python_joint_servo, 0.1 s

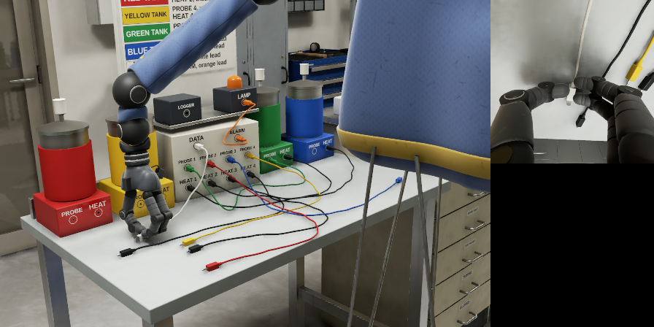R joints 87 7 -125 77 -53 13 -22, 766 56 11, -14 6 -99, -99 -8 13, 5, tips 0 -16 159, 15 12 160, -15 12 160. Torso joints 861. Base. Camera -270 896 575, 62 -73 -28, -77 -64 -3
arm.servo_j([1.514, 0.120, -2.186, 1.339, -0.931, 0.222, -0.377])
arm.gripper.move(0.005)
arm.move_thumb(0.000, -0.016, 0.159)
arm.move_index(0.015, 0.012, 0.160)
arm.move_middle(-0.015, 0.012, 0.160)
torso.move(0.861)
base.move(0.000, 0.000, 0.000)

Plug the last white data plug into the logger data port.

arm.servo_j([1.513, 0.119, -2.186, 1.337, -0.931, 0.222, -0.377])
arm.gripper.move(0.000)
arm.move_thumb(0.000, -0.009, 0.155)
arm.move_index(0.015, 0.005, 0.156)
arm.move_middle(-0.015, 0.006, 0.157)
